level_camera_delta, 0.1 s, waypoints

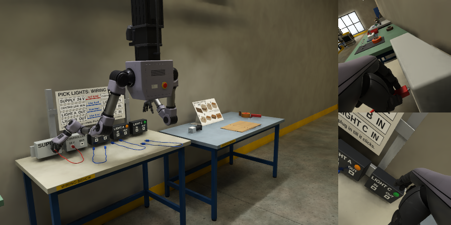R -196 434 2300, 0 100 0, -68 0 73, 96, tips 15 -12 123, 26 105 124, 5 106 125, -16 106 122, -40 102 103. L -835 610 1821, -27 96 11, 66 10 74, 7, tips 14 -34 124, 21 -59 126, 5 -55 126, -12 -43 55, -28 -40 50. Base. Camera 677, -1 19 98, 100 3 0

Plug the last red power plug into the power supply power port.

R499499502500500500500t500500500i500500500r500500500 L489493517503501502493t506463481i498521491m500521488r500500500l500501501 B500500500
